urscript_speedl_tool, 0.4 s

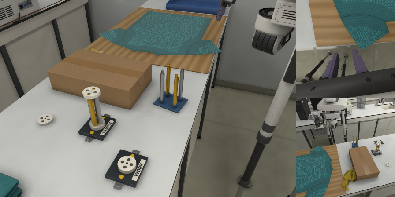R 348 403 1190, -20 98 5, 21 -1 98, 32. Base. Camera 634, -1 61 79, 100 1 0

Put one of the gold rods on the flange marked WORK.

speedl(in_tool([0.077, -0.235, 0.009, 0.17, 0.20, -0.66]), a=5)
rq_move(181)
set_base([0.000, 0.000, 0.000])
